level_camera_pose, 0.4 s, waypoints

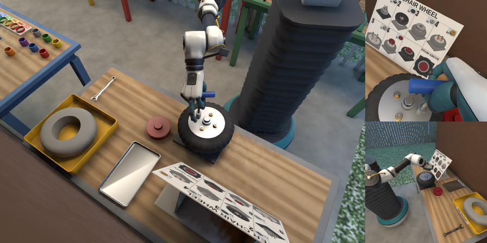R 65 678 463, 28 94 -18, -34 -7 -94, 3, tips 19 54 114, 20 37 79, 4 106 126, -9 38 57, -23 37 52. Base. Camera 887, -1 86 51, 100 1 0
R516669366528594482466493406003t500500500i500500500m500500500r500500500l500500500 B500500500

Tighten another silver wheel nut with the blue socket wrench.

R515669365521594474439492421000t503516490i499495499r500501500l504502506
